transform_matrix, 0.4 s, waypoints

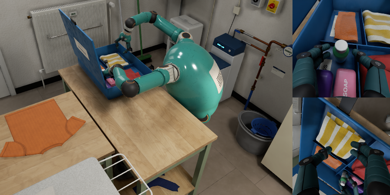R 531 -38 932, 31 0 -95, -95 0 -31, 47, tips 0 -33 146, 12 31 147, -12 31 147. L 548 212 858, 68 -41 -61, -51 -86 0, 55, tips 0 36 145, 12 -35 147, -12 -36 147. Base. Camera -235 1530 1925, 25 -72 -64, -93 -36 4
right matrix: -0.001 -0.951 0.310 0.531 -1.000 0.002 0.003 -0.038 -0.003 -0.310 -0.951 0.932; gripper: 0.047; thumb: 0.000 -0.033 0.146; index: 0.012 0.031 0.147; middle: -0.012 0.031 0.147
left matrix: 0.522 -0.514 0.680 0.548 -0.311 -0.858 -0.410 0.212 0.794 0.003 -0.608 0.858; gripper: 0.055; thumb: 0.000 0.036 0.145; index: 0.012 -0.035 0.147; middle: -0.012 -0.036 0.147
base: 0.000 0.000 0.000

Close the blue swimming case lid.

right matrix: 0.004 -0.948 0.318 0.530 -1.000 -0.002 0.006 -0.037 -0.005 -0.318 -0.948 0.935
left matrix: 0.630 -0.504 0.591 0.483 -0.363 -0.863 -0.350 0.249 0.687 0.006 -0.727 0.939; thumb: 0.000 0.037 0.145; index: 0.012 -0.036 0.147
